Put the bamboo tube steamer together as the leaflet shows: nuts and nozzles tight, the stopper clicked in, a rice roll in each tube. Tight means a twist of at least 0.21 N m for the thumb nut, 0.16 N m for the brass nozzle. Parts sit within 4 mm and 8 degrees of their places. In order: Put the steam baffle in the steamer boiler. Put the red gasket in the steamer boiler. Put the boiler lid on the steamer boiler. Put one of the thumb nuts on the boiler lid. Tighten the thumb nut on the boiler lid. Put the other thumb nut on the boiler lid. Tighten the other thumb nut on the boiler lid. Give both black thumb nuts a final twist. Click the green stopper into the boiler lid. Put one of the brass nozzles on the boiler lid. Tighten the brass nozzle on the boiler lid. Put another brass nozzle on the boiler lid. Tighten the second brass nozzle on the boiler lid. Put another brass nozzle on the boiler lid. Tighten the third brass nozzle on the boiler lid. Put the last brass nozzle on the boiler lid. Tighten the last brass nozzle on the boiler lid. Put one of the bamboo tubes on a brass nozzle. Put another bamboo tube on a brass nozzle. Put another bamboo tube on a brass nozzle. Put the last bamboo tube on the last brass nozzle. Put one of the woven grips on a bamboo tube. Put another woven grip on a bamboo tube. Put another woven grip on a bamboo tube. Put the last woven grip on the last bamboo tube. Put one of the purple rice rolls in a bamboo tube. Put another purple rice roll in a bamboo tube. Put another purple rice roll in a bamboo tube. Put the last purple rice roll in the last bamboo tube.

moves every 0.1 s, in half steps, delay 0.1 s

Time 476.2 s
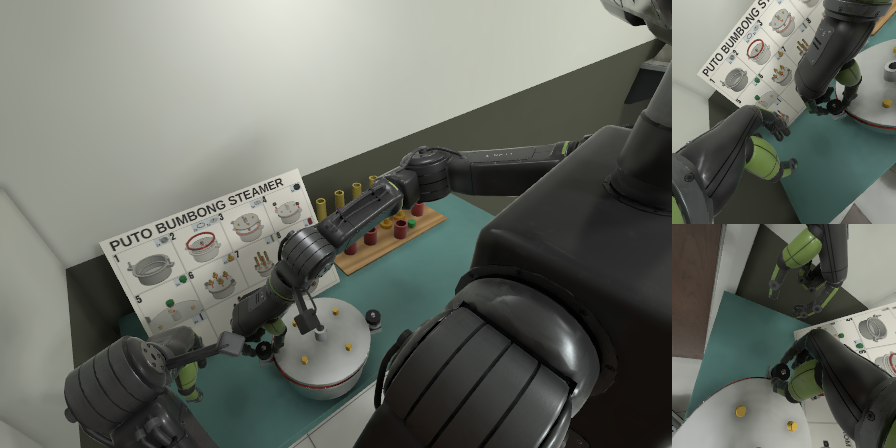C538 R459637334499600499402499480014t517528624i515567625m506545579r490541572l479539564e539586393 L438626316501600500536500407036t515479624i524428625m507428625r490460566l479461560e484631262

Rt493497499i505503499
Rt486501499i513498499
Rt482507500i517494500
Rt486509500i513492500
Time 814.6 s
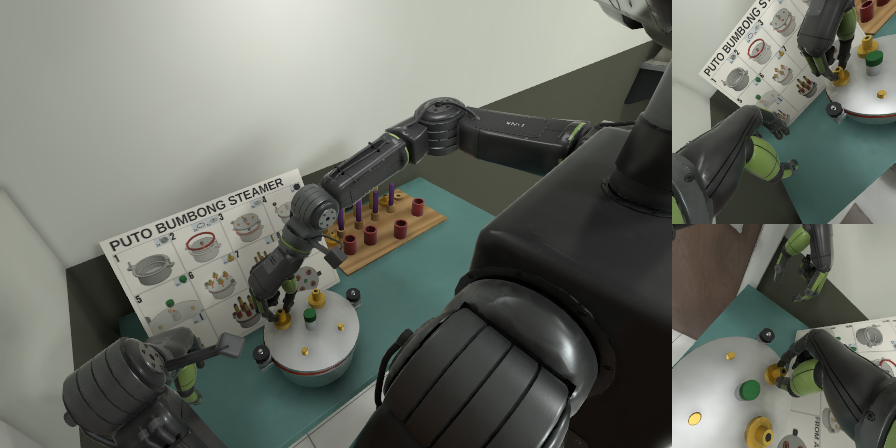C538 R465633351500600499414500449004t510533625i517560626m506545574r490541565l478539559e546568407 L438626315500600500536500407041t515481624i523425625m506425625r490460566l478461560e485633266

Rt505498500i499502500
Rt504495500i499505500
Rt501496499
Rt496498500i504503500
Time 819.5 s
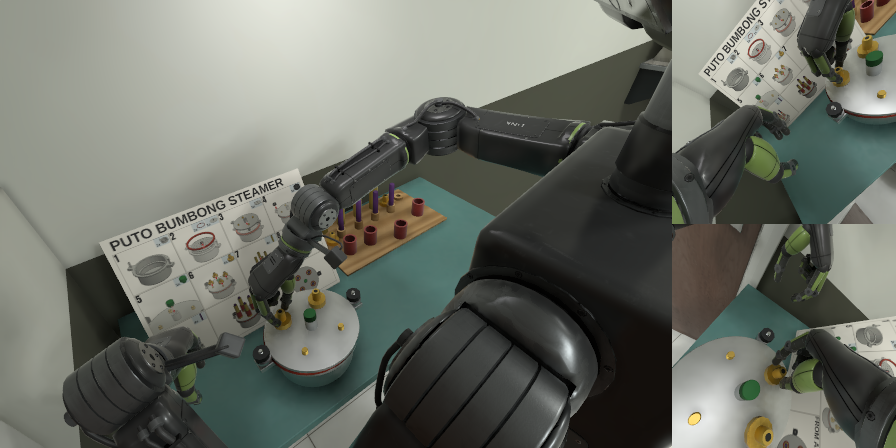C538 R465633351500600499414500450002t502535625i529558626m506545574r490541565l478539559e546568407 L438626315500600500536500407041t515481624i523425625m506425625r490460566l478461560e485633266

Rt507505500i496495499
Ri497497499
Rt507504500i497497499
Rt508504499i496497499
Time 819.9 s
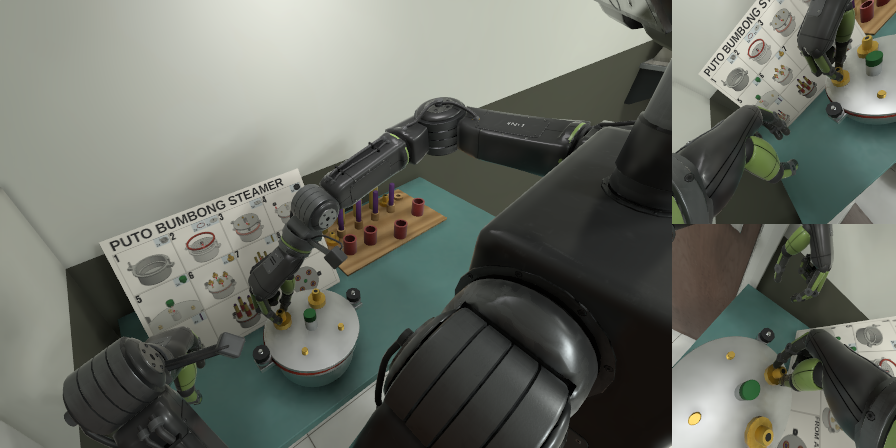C538 R465633351500600499414500450000t504537625i525555626m506545574r490541565l478539559e546568407 L438625315500600500536500407041t515481624i523425625m506425625r490460566l478461560e485633266

Rt510503498i496497498
Rt511504498i495497498
Rt511505498i495496498
Ri496495498
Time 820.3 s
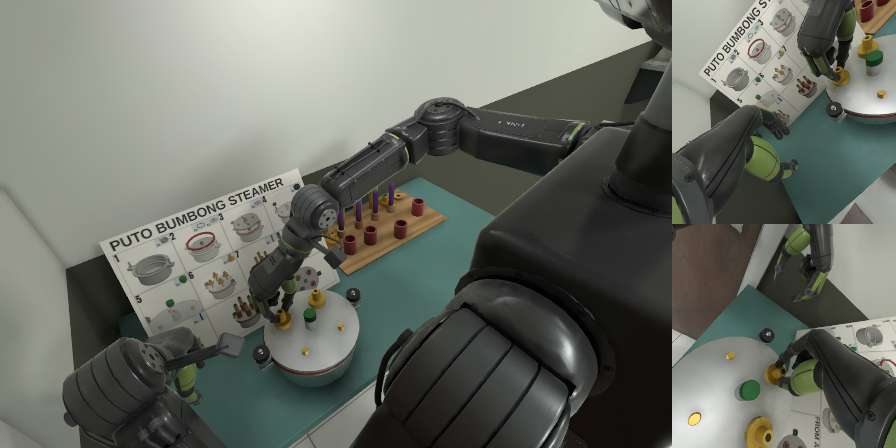C538 R465633351500600499414500449002t507534625i521558626m506545574r490541565l478539559e546568407 L438626315500600500536500407041t515481624i523425625m506425625r490460566l478461560e485633266

R504498500t508507498
Rt505499500i498502500
Rt504496500i498505500
Rt503496500i499505500
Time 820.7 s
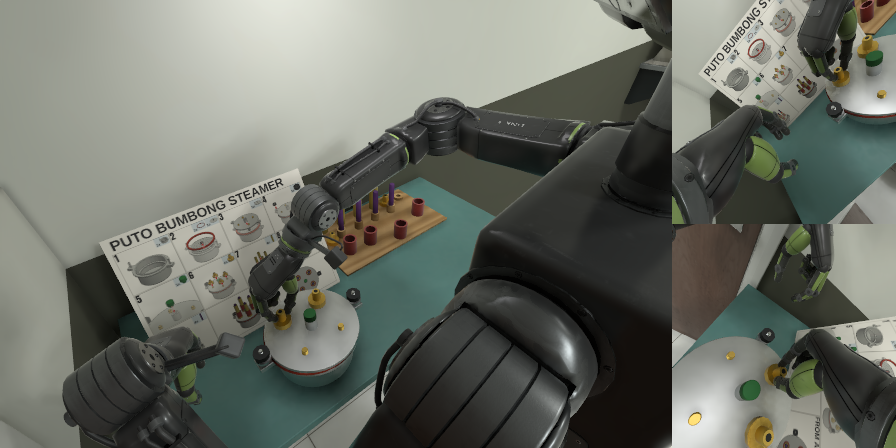C538 R465633351500600499414500449006t513532625i516560626m506545574r490541565l478539559e546568407 L438626315500600500536500407041t515481624i523425625m506425625r490460566l478461560e485633266

Rt497497500i503503500
Rt491500500i509500500
R502498500t487505500i512496500
Rt488507500i511494500
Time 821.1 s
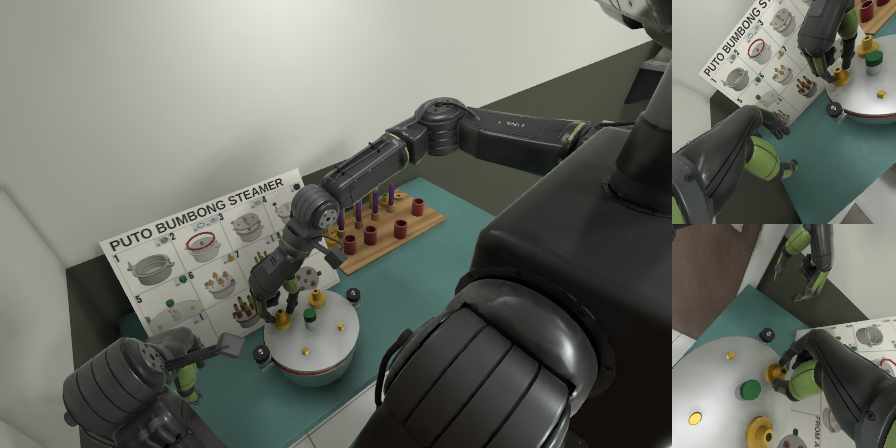C538 R465633351500600499414500450011t512528625i519564626m506545574r490541565l478539559e546568407 L438626315500600500536500407041t515481624i523425625m506425625r490460566l478461560e485633266

Rt495508500i505493500
Rt502508500i499492499
Rt507508499i495491498
Rt507505500
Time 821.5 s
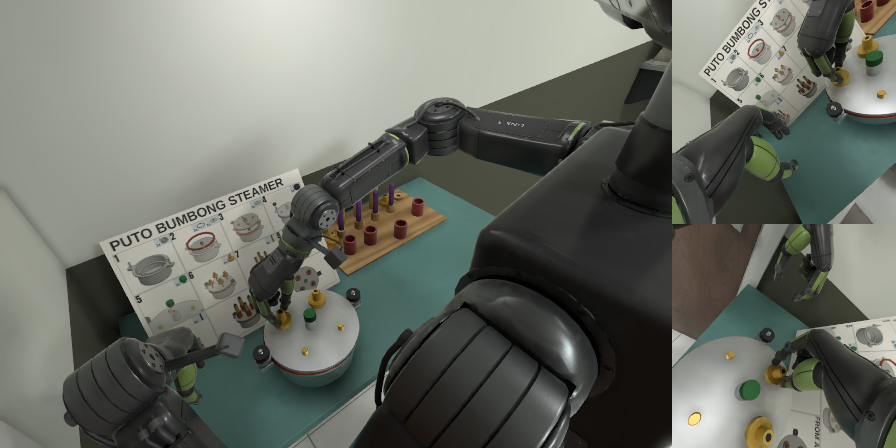C538 R465633351500600499414500450000t502536625i528557626m506545574r490541565l478539559e546568407 L438626315500600500536500407041t515481624i523425625m506425625r490460566l478461560e485633266

Rt507504500i497497499
Ri497497499
Rt508504499i496498499
Rt509503498i495498498
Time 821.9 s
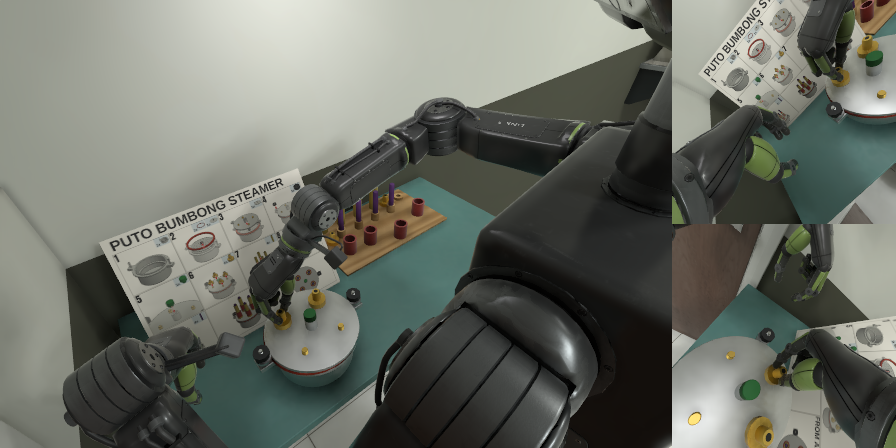C538 R465633351500600499414500450000t504537625i525555626m506545574r490541565l478539559e546568407 L438626315500600500536500407041t515481624i523425625m506425625r490460566l478461560e485633266

Rt510504498i495498498
Rt510505498i495496498
Rt510506499i496495499
Ri497495499
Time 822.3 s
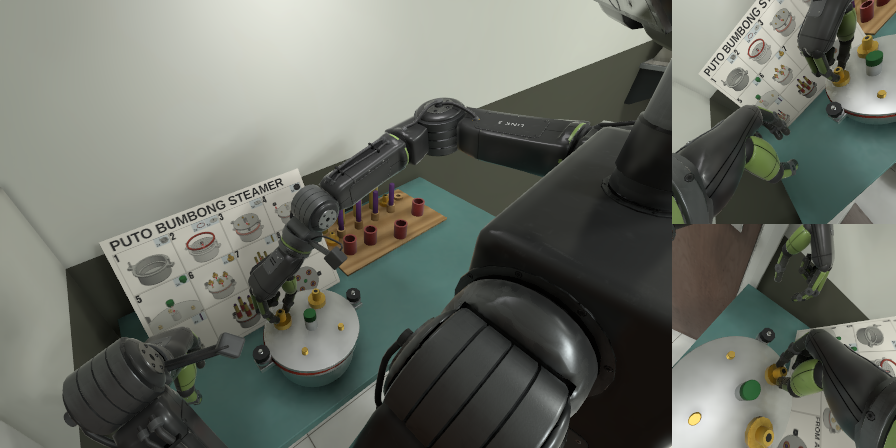C538 R465633351500600499414500449003t509534625i520559626m506545574r490541565l478539559e546568407 L438626315500600500536500407041t515481624i523425625m506425625r490460566l478461560e485633266

Rt506500500i498501500
Rt504497500i498503500
Rt503496500i498505500
Rt500497500i501504500
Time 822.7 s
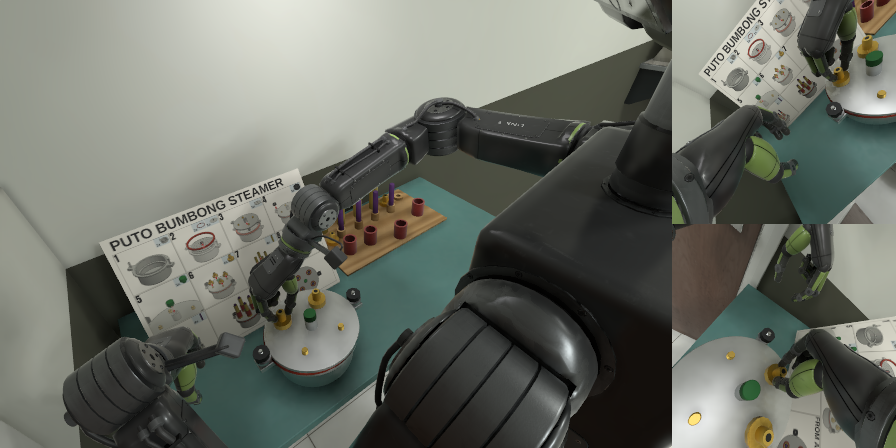C538 R465633351500600499414500449007t515531625i516561626m506545574r490541565l478539559e546568407 L438625315500600500536500407041t515481624i523425625m506425625r490460566l478461560e485633266

Rt493499500i506502500
Rt488503500i511497500
Rt487506500i512494500
Rt492507499i507493499
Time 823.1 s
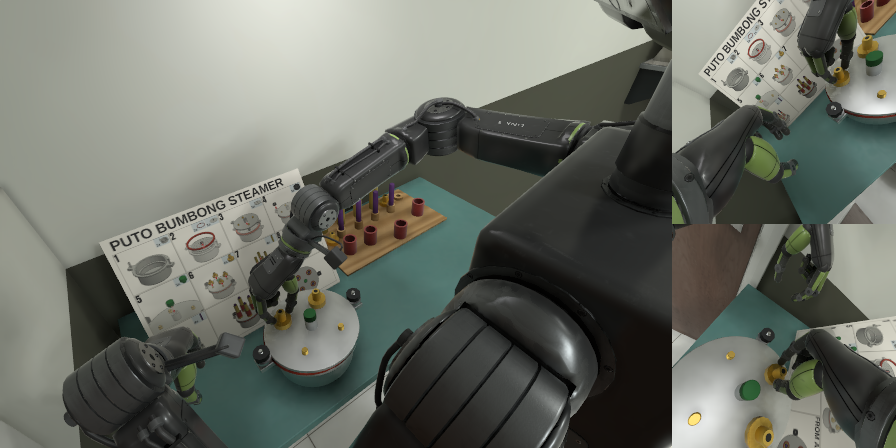C538 R465633351500600499414500450011t509529625i521564626m506545574r490541565l478539559e546568407 L438626315500600500536500407041t515481624i523425625m506425625r490460566l478461560e485633266

Rt499508499i501493499
Rt505508499i496492498
Rt507508499i496492498
Rt507504500i497496499
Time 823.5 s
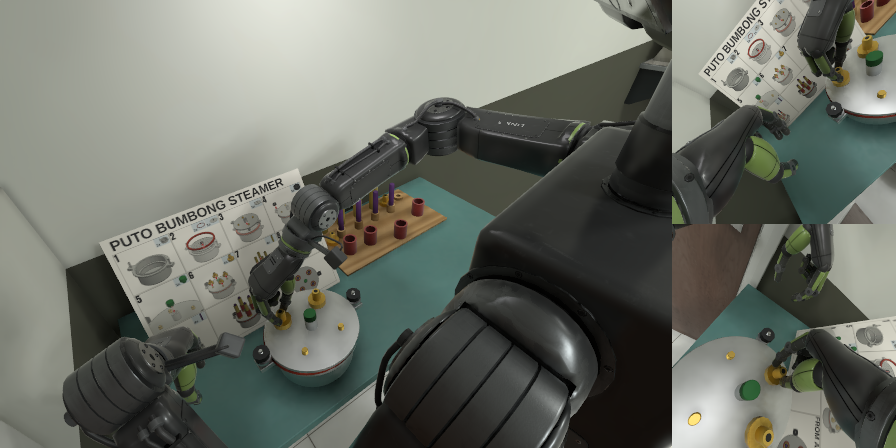C538 R465633351500600499414500450000t503537625i527555625m506545574r490541565l478539559e546568407 L438626315500600500536500407041t515481624i523425625m506425625r490460566l478461560e485633266

Ri497497499
Rt507502500i496497499
Rt508503499i496497498
Rt509503499i495497498
Rt510504499i495497498
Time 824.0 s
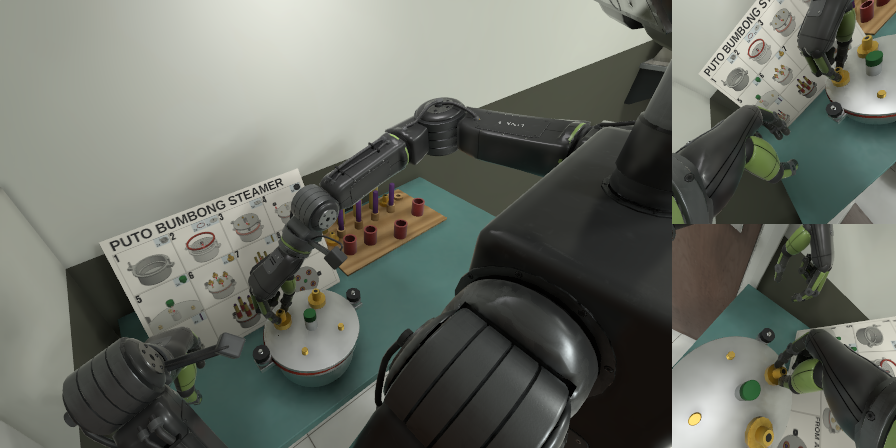C538 R465633351500600499414500449000t506536625i522557626m506545574r490541565l478539559e546568407 L438626315500600500536500407041t515481624i523425625m506425625r490460566l478461560e485633266

Rt510504498i495496498
Rt510505498
hold
Rt505498500i499502500
